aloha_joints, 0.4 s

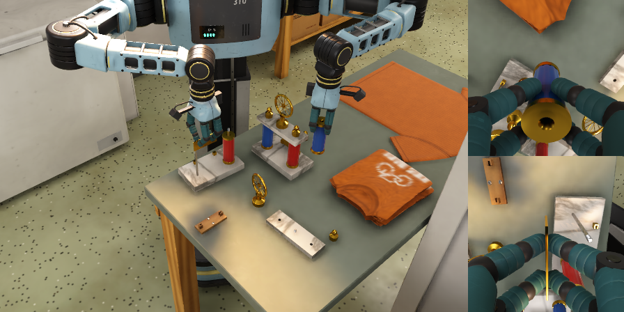R joints 96 39 -98 120 -89 84 52, 383 -92 197, 2 1 -100, -88 -48 -2, 0, tips 19 -5 130, 19 7 130, -19 7 130, -19 -5 131. L joints 97 60 -95 121 -86 89 36, 406 208 220, 0 0 -100, 91 -42 0, 7, tips 19 12 130, 19 -11 130, -19 -12 130, -19 12 130. Torso joints 759. Base. Camera 1320 -154 985, -73 11 -67, 15 99 0
[1.693, 1.049, -1.656, 2.115, -1.509, 1.557, 0.629, 0.06, 0.019, 0.012, 0.130, 0.019, -0.011, 0.130, -0.019, -0.012, 0.130, -0.019, 0.012, 0.130, 1.674, 0.686, -1.702, 2.101, -1.555, 1.463, 0.910, 0.00, 0.019, -0.005, 0.130, 0.019, 0.007, 0.130, -0.019, 0.007, 0.130, -0.019, -0.005, 0.131, 0.759, 0.000, 0.000, 0.000]

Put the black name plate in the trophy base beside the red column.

[1.704, 1.047, -1.648, 2.113, -1.496, 1.568, 0.629, 0.00, 0.017, 0.000, 0.125, 0.022, 0.009, 0.119, -0.016, 0.009, 0.119, -0.016, -0.011, 0.118, 1.689, 0.706, -1.732, 2.416, -1.573, 1.448, 1.235, 0.00, 0.019, 0.011, 0.121, 0.019, -0.019, 0.114, -0.019, -0.019, 0.114, -0.019, 0.021, 0.113, 0.753, 0.000, 0.000, 0.000]
